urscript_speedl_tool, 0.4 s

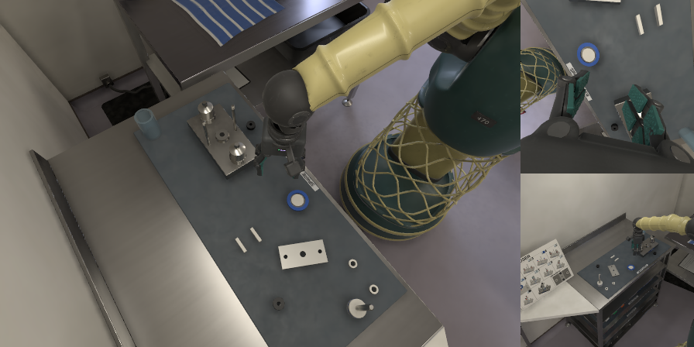R 51 613 311, -1 100 0, -100 -1 9, 68. Camera 755, 1 90 43, 100 -2 0

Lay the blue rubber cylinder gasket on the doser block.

speedl(in_tool([0.048, -0.076, 0.013, 0.01, 0.02, -0.69]), a=5)
rq_move(101)
